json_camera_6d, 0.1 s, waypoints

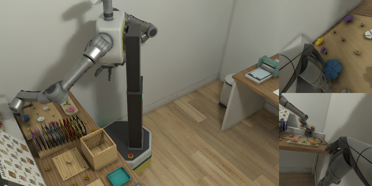R -310 -131 2263, -34 94 7, -88 -29 -38, 104, tips 9 -10 133, 25 112 135, 6 113 135, -11 113 131. L -846 182 1926, -1 80 61, 57 51 -65, 19, tips 16 -26 122, 17 -75 124, 7 -47 80, -11 -43 71. Base. Camera 1349, 0 -79 -62
{"right": {"position": [-0.310, -0.131, 2.263], "rotation": [0.336, 0.191, -0.922, -0.878, -0.291, -0.381], "gripper": 0.104, "thumb": [0.009, -0.010, 0.133], "index": [0.025, 0.112, 0.135], "middle": [0.006, 0.113, 0.135], "ring": [-0.011, 0.113, 0.131]}, "left": {"position": [-0.846, 0.182, 1.926], "rotation": [0.824, -0.335, 0.457, 0.566, 0.506, -0.651], "gripper": 0.019, "thumb": [0.016, -0.026, 0.122], "index": [0.017, -0.075, 0.124], "middle": [0.007, -0.047, 0.080], "ring": [-0.011, -0.043, 0.071]}, "base": [0.000, 0.000, 0.000]}

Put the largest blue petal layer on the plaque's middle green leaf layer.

{"right": {"position": [-0.310, -0.131, 2.263], "rotation": [0.349, 0.185, -0.919, -0.872, -0.294, -0.391], "gripper": 0.104, "thumb": [0.009, -0.010, 0.133], "index": [0.025, 0.112, 0.135], "middle": [0.007, 0.113, 0.135], "ring": [-0.011, 0.113, 0.131]}, "left": {"position": [-0.846, 0.177, 1.922], "rotation": [0.824, -0.335, 0.457, 0.566, 0.506, -0.651], "gripper": 0.003, "thumb": [0.016, -0.030, 0.121], "index": [0.018, -0.071, 0.123], "middle": [0.007, -0.047, 0.076], "ring": [-0.011, -0.043, 0.066]}, "base": [0.000, 0.000, 0.000]}
